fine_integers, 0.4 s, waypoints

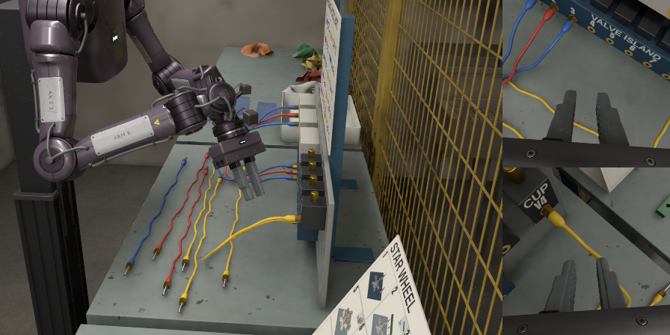R 501 -353 234, 39 -38 -84, -68 -73 1, 20. L 470 -14 188, 49 23 -84, 46 -89 2, 20. Base. Camera 545 -1402 771, -4 91 -42, 100 6 2
50094,-35324,23407,26248,-10370,7751,2034,46975,-1400,18776,-28267,-6979,-8388,2032,0,0,0

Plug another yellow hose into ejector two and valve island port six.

47084,-33449,20751,23849,-14009,7056,2034,47689,1311,19849,-27934,-7236,-8265,2033,0,0,-2
